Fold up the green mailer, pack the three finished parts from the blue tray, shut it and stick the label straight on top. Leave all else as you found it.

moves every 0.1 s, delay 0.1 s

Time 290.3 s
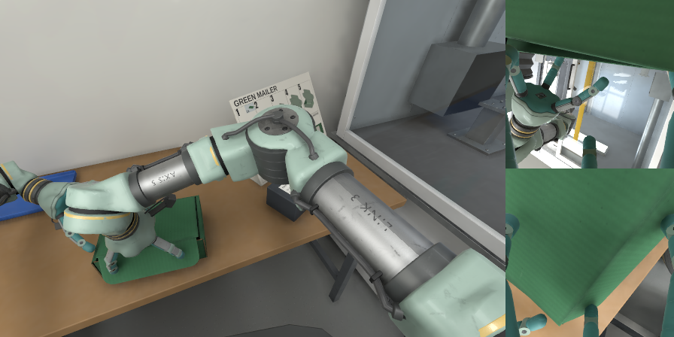C538 R443622332491593537522538410142t500418647i570542647m430543647e515549322 L418614347593533486489564576142t500582647i571459646m429459646e394578293

Ri501498500m500494501
hold
Rm500494501
R502497498498501500500
R503497493496501499500i500498500m499494501
R504497487492501498500 Lt500496501
R505494482488500497500m500495501
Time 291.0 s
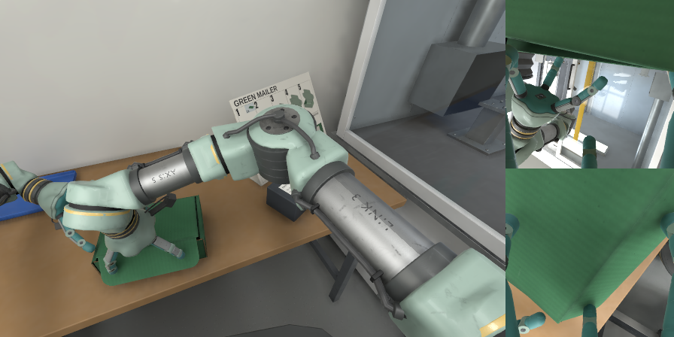C538 R444622330492594533523534409142t500418647i571540647m429539647e516549322 L418614347593533486489564576142t500581647i571459646m429459646e394578293

R505484483483500496500i500501500
R504473487479500495500m500499500
R501463497477500494500m500502500 Lt500499501
R500459504475500494500i500501500m500504499
R498457511478500495500m500504499
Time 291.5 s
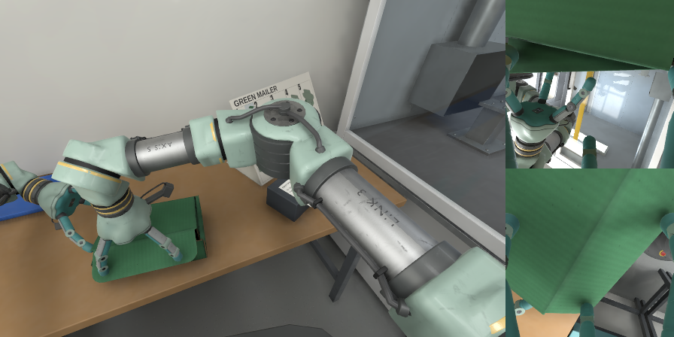C538 R445612326499600505524505403142t500418647i571541647m429538647e515545322 L418614347594533486489564576142t500580647i571459646m429459646e394578293

R498458514482500496500 Lt500500501
R498465513488500498500 Lt500501500
R499474510493500499500m500501500
R500485506 Lt500501499
hold
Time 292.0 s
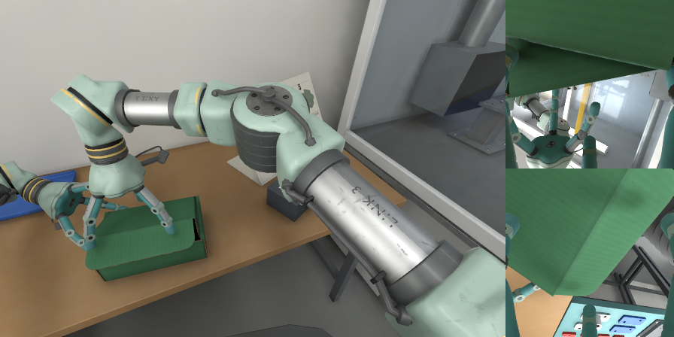C538 R443599331503599487524487404142t500418647i571541646m429541646e510539317 L418614347594532486489564576142t500581647i571459646m429459646e394578293

R502497500 Lt500501499
R502498499500500500500
hold
hold
R502499499 L502498496500499501500
R506498503500500503500 L496496498500495503500
